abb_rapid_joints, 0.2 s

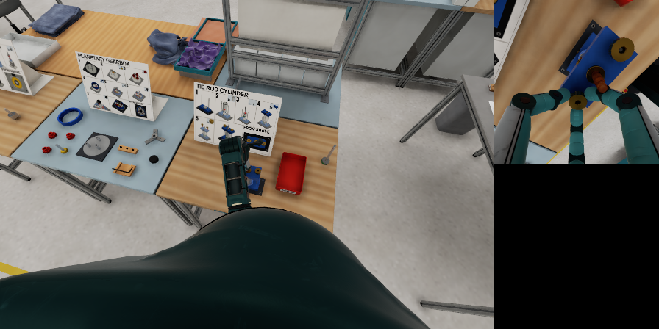R joints -21 14 92 -12 -67 -162, 506 142 963, 1 0 -100, -100 -6 -1, 24, tips 0 -19 152, 19 11 152, -18 10 152. Torso joints 843. Base. Camera 94 14 1720, 48 11 -87, 21 -98 0
MoveAbsJ [-21.2,14.2,91.7,-12.2,-67.2,-161.7], vmax, fine, tool0;
g_MoveTo 24.2;
Set_thumb [0.0,-19.0,151.5];
Set_index [18.7,10.8,152.4];
Set_middle [-17.9,10.3,152.3];
Set_torso [842.6];
Set_base [0.0,0.0,0.0];

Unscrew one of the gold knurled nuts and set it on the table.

MoveAbsJ [-21.2,14.2,91.6,-12.3,-67.5,-161.6], vmax, fine, tool0;
g_MoveTo 31.7;
Set_thumb [0.0,-25.0,151.5];
Set_index [22.7,12.8,151.4];
Set_middle [-22.9,13.3,151.3];
